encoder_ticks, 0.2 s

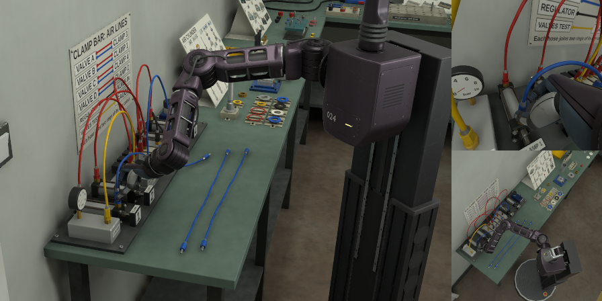R joints 83 42 -122 87 -144 77 -6, 582 -316 93, 56 -4 -82, -2 -100 3, 4, tips 16 29 104, 13 54 105, 5 37 53, -8 33 49, -17 32 45. Torso joints 769. Base. Camera 1131 990 924, -50 -74 -45, -84 55 3
2997,2521,663,3041,406,2921,1976,4,16,29,104,13,54,105,5,37,53,-8,33,49,-17,32,45,769,0,0,2048

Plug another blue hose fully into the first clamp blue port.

3014,2525,671,3037,448,2920,1936,4,16,28,103,13,53,105,5,37,54,-8,33,49,-16,32,45,769,0,0,2048
